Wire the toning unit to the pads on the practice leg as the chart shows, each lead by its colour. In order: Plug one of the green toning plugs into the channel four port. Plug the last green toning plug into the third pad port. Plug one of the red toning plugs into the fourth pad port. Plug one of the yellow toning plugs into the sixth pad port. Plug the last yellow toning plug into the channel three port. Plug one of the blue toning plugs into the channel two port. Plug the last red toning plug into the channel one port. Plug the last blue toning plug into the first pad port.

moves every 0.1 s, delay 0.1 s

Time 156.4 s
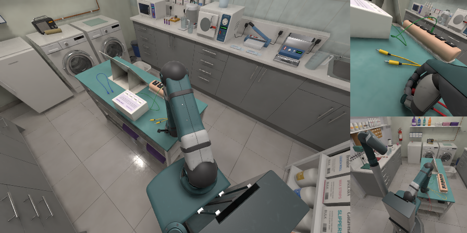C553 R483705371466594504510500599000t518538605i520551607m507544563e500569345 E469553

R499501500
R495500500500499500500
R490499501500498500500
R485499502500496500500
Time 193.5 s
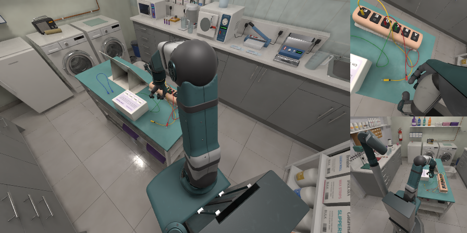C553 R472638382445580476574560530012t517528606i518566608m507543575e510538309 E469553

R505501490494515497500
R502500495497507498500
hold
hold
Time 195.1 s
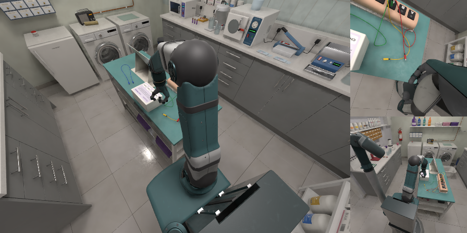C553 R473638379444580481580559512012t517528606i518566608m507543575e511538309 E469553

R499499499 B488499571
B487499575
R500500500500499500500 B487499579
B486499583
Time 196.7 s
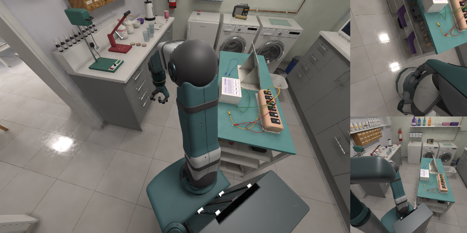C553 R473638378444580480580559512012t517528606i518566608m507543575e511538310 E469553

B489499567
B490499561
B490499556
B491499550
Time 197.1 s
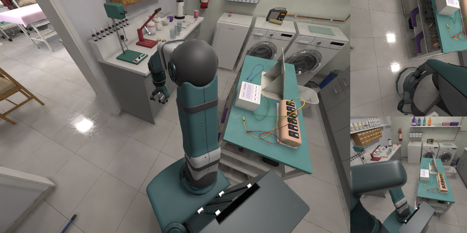C553 R473638378444580480580559512012t517528606i518566608m507543575e511538309 E469553

B493499544
R501500501 B494499536
B495499529
R501500500500501500500 B496499522
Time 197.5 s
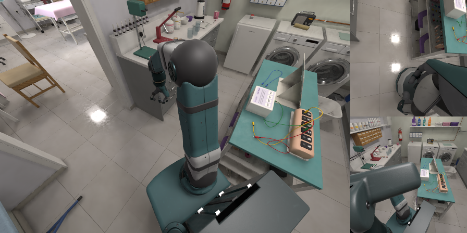C553 R473638379444580481580559512012t517528606i518566608m507543575e510538309 E469553

R501499500 B498499515
R501500501 B499499508
B502499500
B507499493
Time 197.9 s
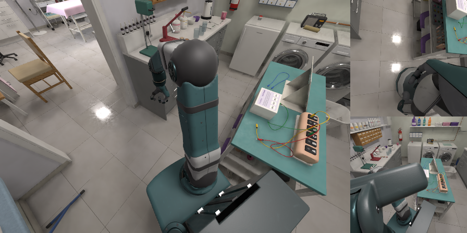C553 R473638379444580481580559512012t517528606i518566608m507543575e510538309 E469553

B514499485
B522499479
B529499474
B535499469
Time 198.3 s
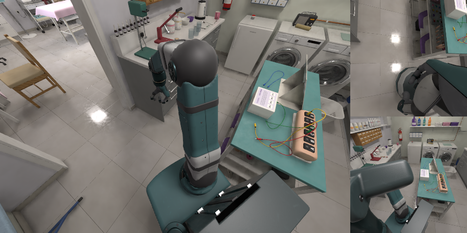C553 R474638379444580481580559512012t517528606i518566608m507543575e510538309 E469553

R500500501 B541498463
R501500501 B547498455
B553498450
B558497444
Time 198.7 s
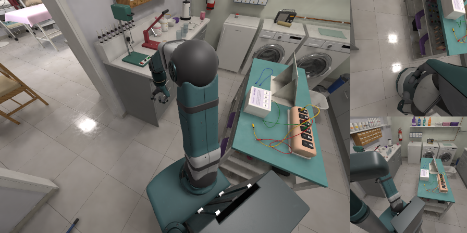C553 R474638379444580481580559512012t517528606i518566608m507543575e511538306 E469553

B562496438
B566496434
B569496432
B572495428
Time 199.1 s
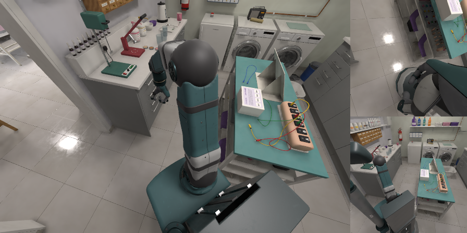C553 R474638379444580481580559512012t517528606i518566608m507543575e511538305 E469553

B574495425
B576495425
R501500501 B576494425
B576494423
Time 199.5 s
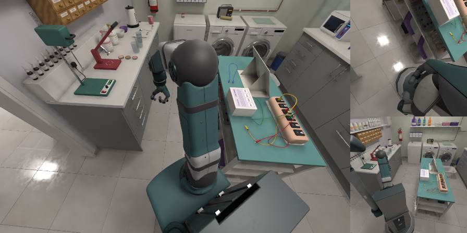C553 R474638379444581481580559512012t517528606i518566608m507543575e511538305 E469553

B576494425
B575495427
B573495429
B571495430
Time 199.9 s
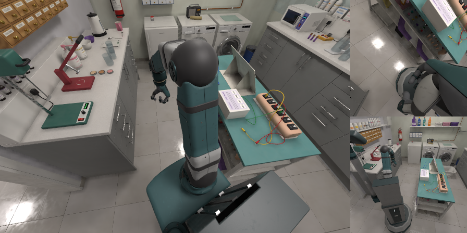C553 R474638379444580481580559512012t517528606i518566608m507543575e511538305 E469553

B568495433
B563496438
B559496444
B554497448
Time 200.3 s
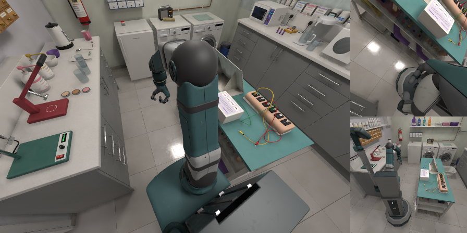C553 R474638379444580481580559512012t517528606i518566608m507543575e511538309 E469553

R500500499 B549497454
B543498460
B538498466
B531499473
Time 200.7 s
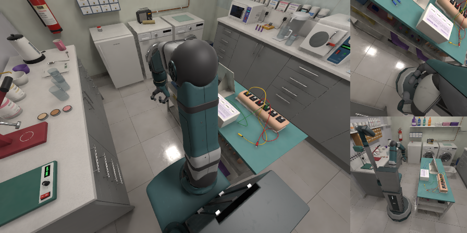C553 R474638379444580481580559512012t517528606i518566608m507543575e511538307 E469553

B524499480
R500499499 B517499487
R499499498 B510500492
B506500497
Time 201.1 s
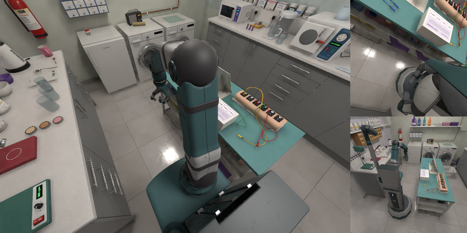C553 R474638379444580481580559512012t517528606i518566608m507543575e510538308 E469553

B512500499
B526500498
B541500501
B552500504
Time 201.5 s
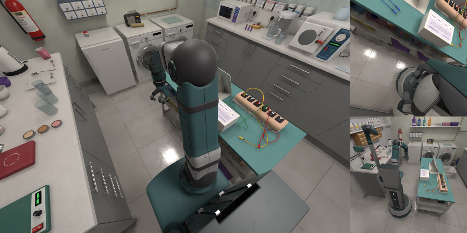C553 R473638379444580481580559512012t517528606i518566608m507543575e510538309 E469553

B557500504
B554500505
B545501505
R501499499 B532501505
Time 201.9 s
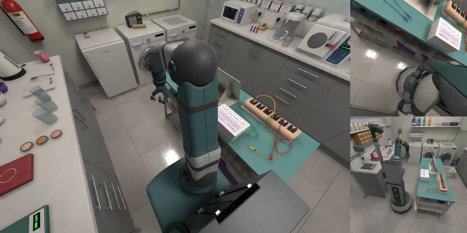C553 R474639378444580481580559511012t517528606i518566608m507543575e511538306 E469553

B516501503
hold
hold
hold
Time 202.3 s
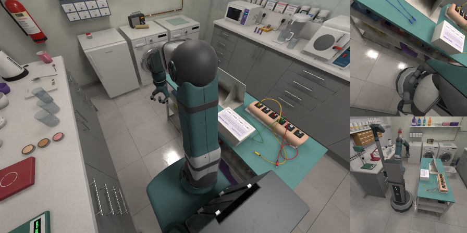C553 R473638379444580481580559512012t517528606i518566608m507543575e510538309 E469553

hold
hold
hold
hold
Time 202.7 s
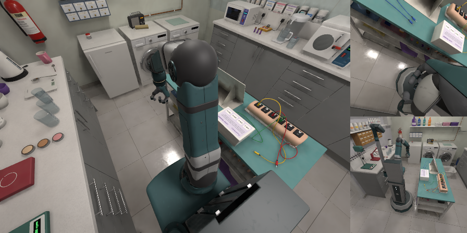C553 R474638379444580481580559512012t517528606i518566608m507543575e510538309 E469553

hold
B500500500 E499500
E485499
E456496
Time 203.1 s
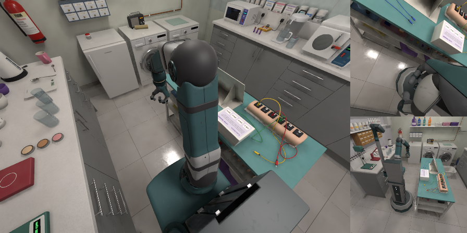C553 R470638378444580480580559514012t517528606i518566608m507543575e508538309 E468553

E421492
E390489
E373488
E374488
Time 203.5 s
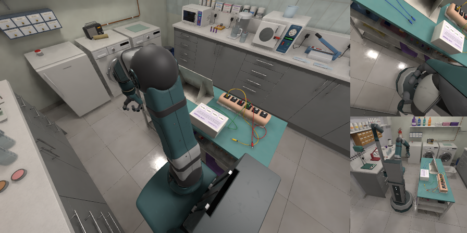C550 R410639351458580458567559546012t517528606i518566608m507543575e474539304 E443551

E393490
E427493
hold
hold
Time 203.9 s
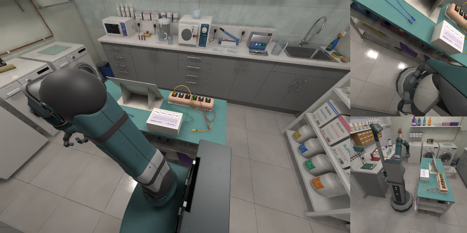C549 R377640317473580447549559564012t517528606i518566608m507543575e453539292 E425549

hold
hold
hold
hold
R508505516499507498500
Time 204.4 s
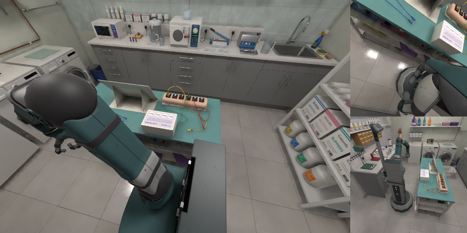C549 R377640315474580447549559565012t517528606i518566608m507543575e452539292 E424549

R517511533499515496500
R525516548498522494500
R529518554497525493500
R532518555497527492500
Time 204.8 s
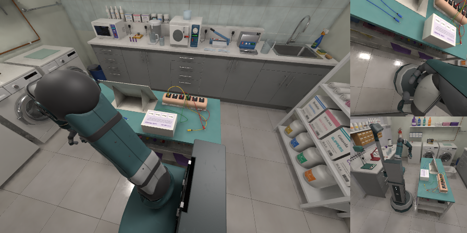C549 R386645333466581453568556547012t517528606i518566608m507543575e451542299 E424549

R535517554497527492500
R541515550497527493500
R547515545497526493500
R553515537497525494500
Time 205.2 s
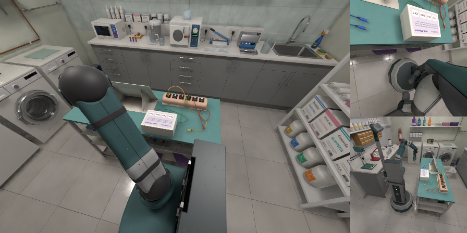C549 R406653358458584465587548511012t517528606i518566608m507543575e452545312 E424549

R556514531497525494500
R558514527497525494500
R558514525497525495500
R556514524497525495500
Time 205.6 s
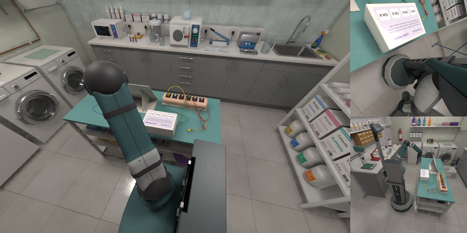C549 R431659370454585476588542478012t517528606i518566608m507543575e460547320 E424549

R555513525497525495500
R554512527496524495500
R555511528496524495500
R556510529496524495500
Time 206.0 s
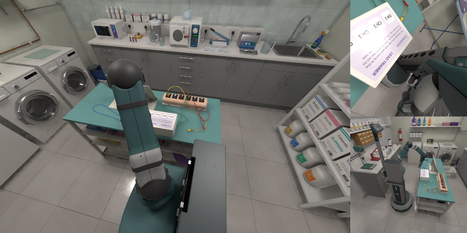C549 R455663382453588488577534446012t517528606i518566608m507543575e469552330 E424549

R556510528496524495500
R556511528495523495500
R556513527494522495500
R557514520494522495500
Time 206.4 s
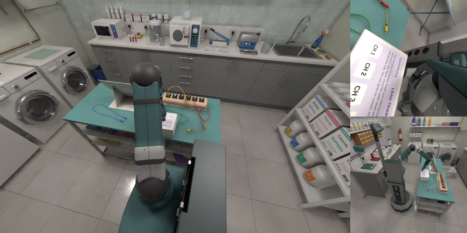C549 R479668393456590495558524422012t517528606i518566608m507543575e481560342 E424549

R559516511494523495500
R561516503493523495500
R562517497492524495500
R563520494492524495500
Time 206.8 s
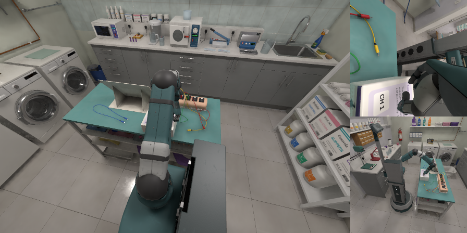C549 R502674394461592499534513407012t517528606i518566608m507543575e496571348 E424549

R561523493492523495500
R553528492492519496500
R542533493493515497500
R525534496496509498500
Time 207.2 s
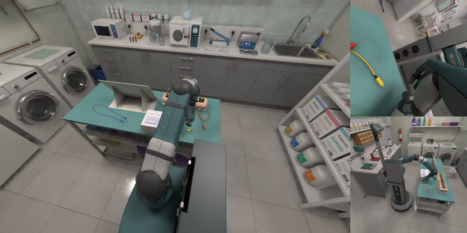C549 R525685391465594499506501400012t517528606i518566608m507543575e511585352 E424549

R511528498499504499500
R501517500500501499500
R499506500
hold
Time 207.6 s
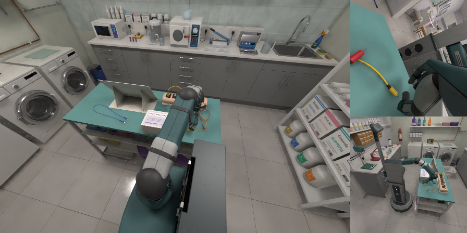C549 R529693391466594499502499400012t517528606i518566608m507543575e514591353 E424549

hold
hold
R501509501500498502500
R502518502500496504500
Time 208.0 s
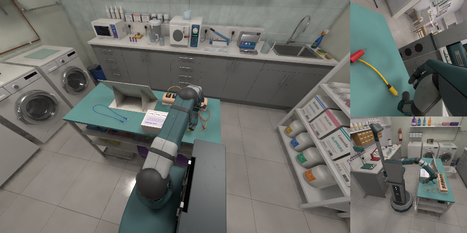C549 R529694391465594499503500400012t517528606i518566608m507543575e514592354 E424549

R502523501500496505500
R502522499500497504500
R501518498
R500513499
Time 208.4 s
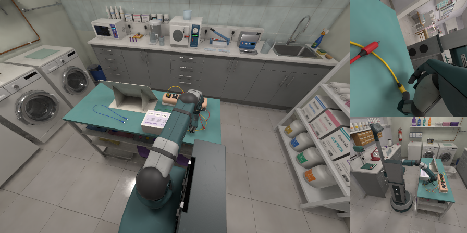C549 R529703391460591496508500400012t517528606i518566608m507543575e516600355 E424549

R500509500
R500506500
R500503500
hold
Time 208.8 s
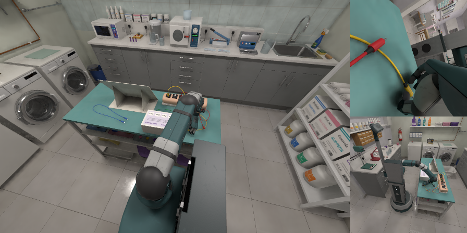C549 R529706391460592497508500400012t517528606i518566608m507543575e516602355 E424549

hold
R500501500t500505500i500495500
hold
R500501500i500495500
Ri500495500
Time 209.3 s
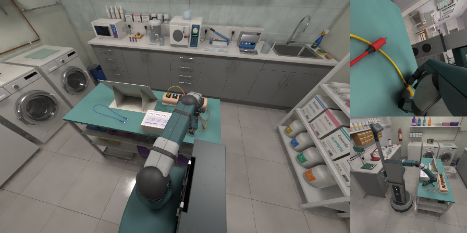C549 R529706391460592497508500400005t517532607i518561607m507543575e516603356 E424549

Rt500501500i500495500
Rt500502500i500495501
Rt500503500i500496501
Rt500500499i500499499
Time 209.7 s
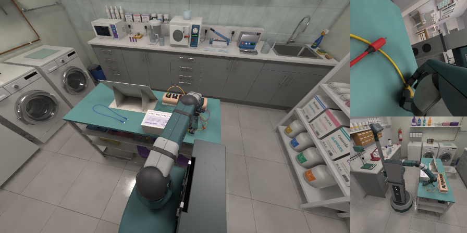C549 R529706391460592497508500400001t517534607i518557608m507543575e516603356 E424549

Rt501503497i501497497m500500498
Rt501506496i501494496m500500497
R500499500t501505498i501496498m500500497
R500497500t500502499i500498499m500500497
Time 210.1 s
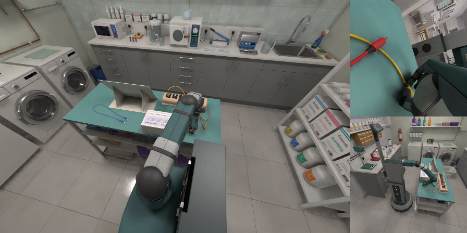C549 R529706391460592497508500400001t518534606i519557607m507543572e516603356 E424549

R500495500m500500497
R501491500m500500497
R501487500t500503499i501496499m500500497
R500484500
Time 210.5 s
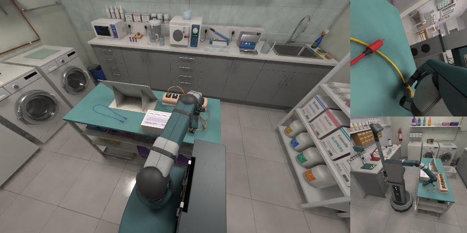C549 R529703391460592497508500400001t518534606i519557607m507543568e516600355 E424549

R499484500m500500497
R499489500
hold
Ri500496498m500501498
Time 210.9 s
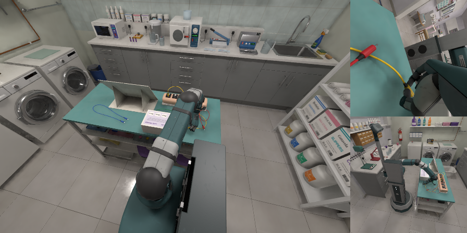C549 R529698391460592497508500400001t518534606i519557608m507543565e515597354 E424549

hold
R500498500501500500500t501504498i501495497
R501487500505500499500t500505498i501494497
R502474501510499497500
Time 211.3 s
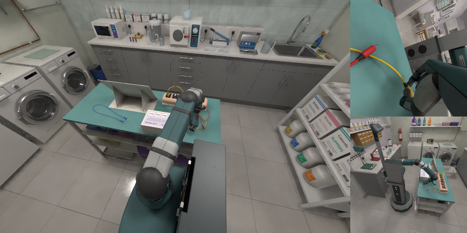C549 R529696391461592499508502400001t518534606i519557608m507544564e515594353 E424549

R500461505514498496500t500506498i501493497m500501499
R496455509516495496500i501494497
R492453514515492498500
R490454518513488500500t501507497i502493496
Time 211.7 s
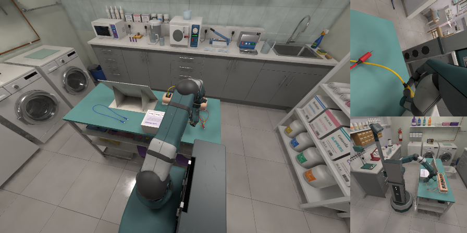C549 R528679395465592516515523404001t517534606i519556608m507545563e510573346 E424549

R487459524512485502500t501508496i502491495
R484464527510482503500t501507497i501492496
R478471530508479504500t500505497i500494496
R472477532508477504500
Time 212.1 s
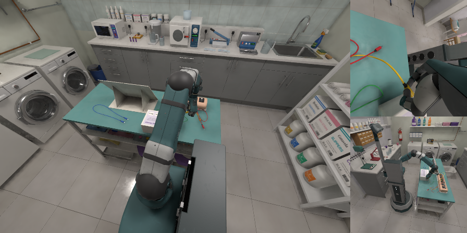C549 R519663408455587519540538417001t517534606i519556608m507545563e504566343 E424549

R467485533507476504500t501506497
R465491532505476505500t501506498
R463497530504476505500
R462500528504477505500t501508497i502492496
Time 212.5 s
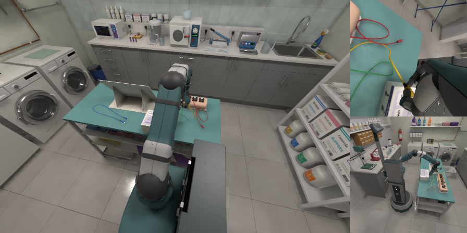C549 R503659420445583507563547438001t518534606i519556608m507545563e497571348 E424549

R461502528504477504500t501509496i502491495
R462504529503478504500t501510495i502490494
R463511528502478504500t501511494i502489492
R465519525502480504500t501512494i502488492
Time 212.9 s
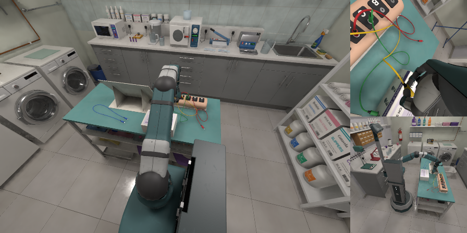C549 R487662431440579491576553462001t518535606i519556608m507545563e489582355 E424549

R469530520501483504500
R475540514500486503500
R482548509500489502500
R487550505500492502500
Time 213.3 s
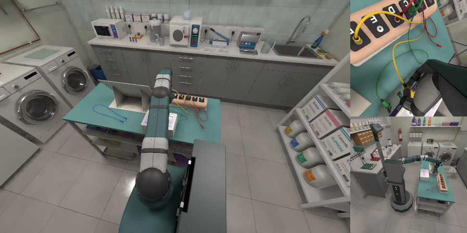C549 R476679436440577479579556477001t518535606i519556608m507545563e484600362 E424549

R490547502500494501500
R492542500500496501500
R495533498500498500500t501509496i502491494
R498524496500499500500t500505498i501494497
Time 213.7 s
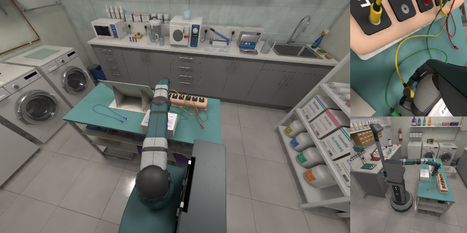C549 R473695436440576476580557481001t518535606i519556608m507545563e482615364 E424549

R500513497
Ri501494496
hold
hold
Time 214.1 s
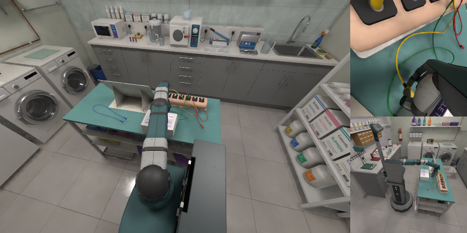C549 R473697435440576476580557481001t518534607i519556608m507545563e482615364 E424549

R499501496504501500500
R497501492508502499500
R496500490509502499500t500506497i501493496
R496500491508501500500t501507497i502492495
